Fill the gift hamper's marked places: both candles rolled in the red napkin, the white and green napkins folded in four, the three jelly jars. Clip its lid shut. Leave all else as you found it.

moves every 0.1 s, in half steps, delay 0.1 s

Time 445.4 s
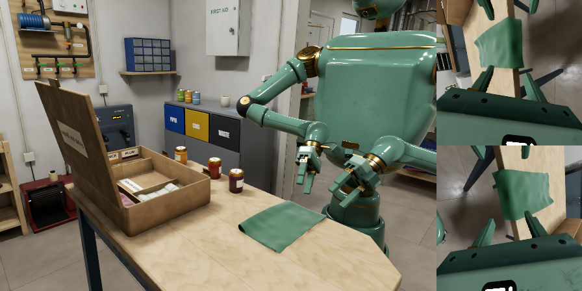C517 R572598461467570436448430451064e532542536 L590596439427564477562576519064e700570439

R500526498492500508500e511514495 L498538517505482511500
R500524498492500510500e512518499 L497534515505484511500
R500522500490500510500e515520501 L496528509505484511500
R500520502490500510500 L497524505507484511500
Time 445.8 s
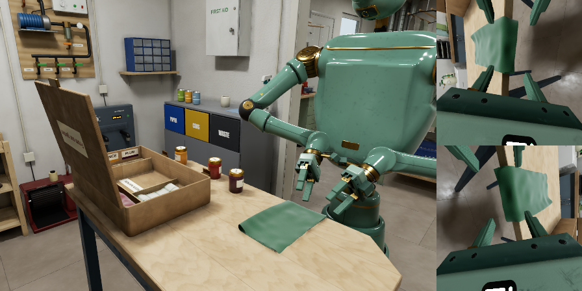C517 R572603460463563432453424456064e535546536 L589604442425560470552580529064e702572449

R500518502492500508500 L497520505507486511500
R500516502494500508500 L498514502504488509500
R500510500494500508500 L498510502501490506500
R500506500495500505500 L500508502501492504500
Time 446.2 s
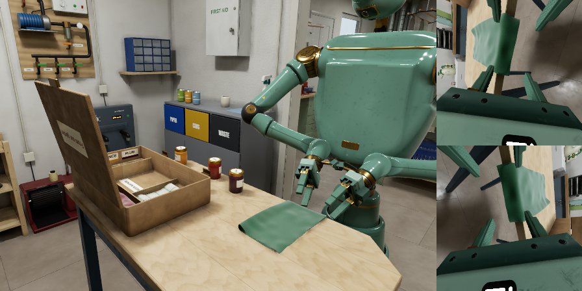C517 R572607460459556428458418461064e538549536 L588607443425555465543582537064e702573456

R502504502 L500504502
L500500500500498502500
hold
hold
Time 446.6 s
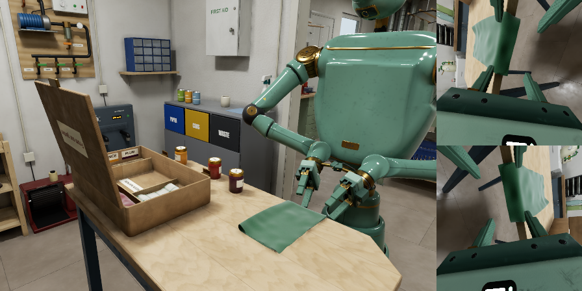C517 R572608460458554427459417462064e539551536 L588608443425554463541583538064e702573459

R489502496500500500506 L491502496502500500506
R477506491500502500512 L479506490502500500512
R471510482 L474508483
R470512476500500500500e490484484 L473506479
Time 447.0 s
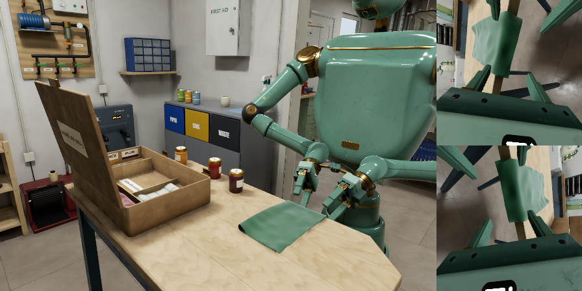C517 R569608459457554428459417462076e538550536 L586609442425555463541583539076e700574459

R472508474e489482480 L474504477
R472504474e490482484 L476502475
R472500476e491484488 L479498478
R475496479500500500505e492484490 L480494482500500500505
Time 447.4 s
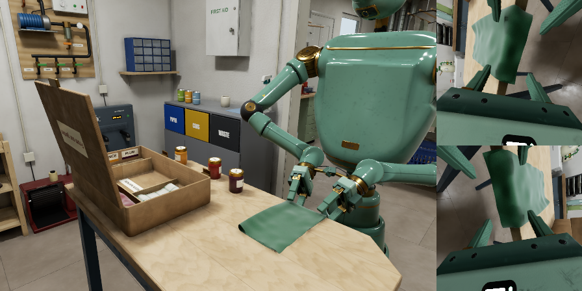C517 R563610453458554427459417462076e536547533 L580610437425554463541583539076e695575455

R482494484 L482492485
R485492489500500500497 L487492489
R492492494 L492492494500500500497
R497490497500500500496 L498490498500500500495
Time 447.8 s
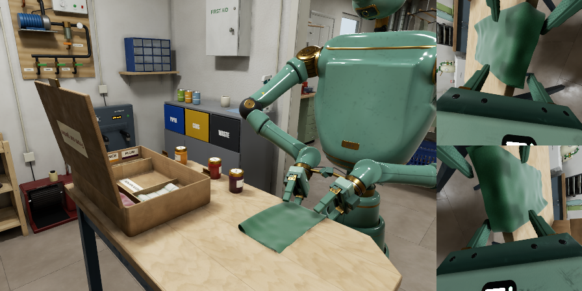C517 R559609450458554427459417462078e535544531 L577609434425555463541583539081e691575453

R505490503 L505488503
R508490508500500500496 L510488508500500500496
R513490511 L510488510
R513486511500500500494 L510486510500500500494
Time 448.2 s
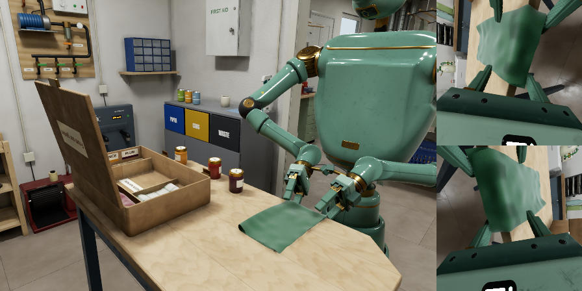C517 R560607451458554427459417462072e534544532 L578606435425555463541582539072e692575453

R513484511 L508484508
R512484510500500500492 L508486506500500500492
R510482508 L506486507
R505482505500500500492 L505488505500500500492
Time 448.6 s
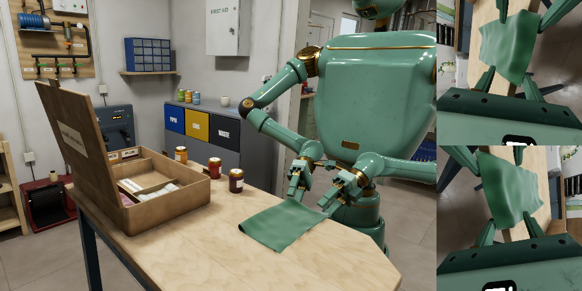C517 R563604453458554427459417462058e534544534 L580604436425555463541582539058e693575454

R503484503 L502486502
R502486502500500500492e495494497 L500488500500500500492
R500488500 L498490498
R500490498 L497492497
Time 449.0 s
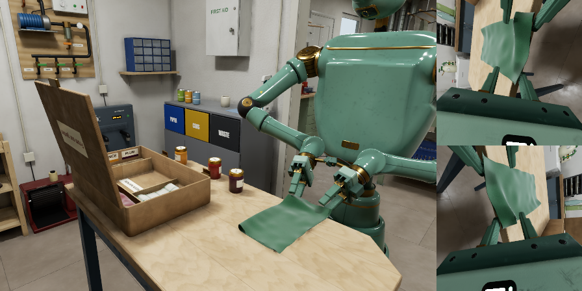C517 R563601454458554427459417462042e533543534 L580601437425555463541582539042e694575454

hold
hold
hold
R500500500498500500496 L500500500500500500496
hold
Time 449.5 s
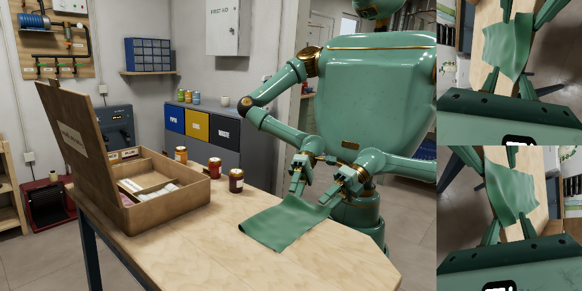C517 R563600453458554427459417462042e533543534 L580600436425555463541582539042e693575454

R500500502500500500500
hold
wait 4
L503502503
R502498502 L507506503498500500490
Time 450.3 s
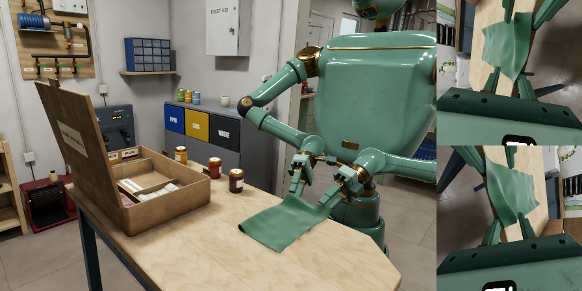C517 R563600454458554427459417462038e533543534 L580600436425555463541582539038e693575454

R503498503 L507508503
R505498505 L505508503500500500483
R506498507 L503508505
R508496506 L505508505500500500492
